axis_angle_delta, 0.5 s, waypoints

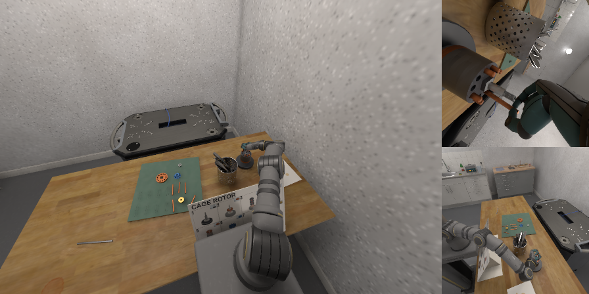R 628 -214 158, 91 13 -38, -13 99 3, 0, tips 15 31 90, 15 46 92, 6 38 53. Base. Camera 18 133 817, 67 -21 -71, -30 -95 0

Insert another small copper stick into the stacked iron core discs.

position: -0.1 0.0 -0.5; rotation: -0.89 -0.46 -0.02 0.7; thumb: 0.0 0.4 -0.2; index: 0.1 -0.5 -0.3; middle: 0.0 0.0 0.0
base: 0.0 0.0 0.0
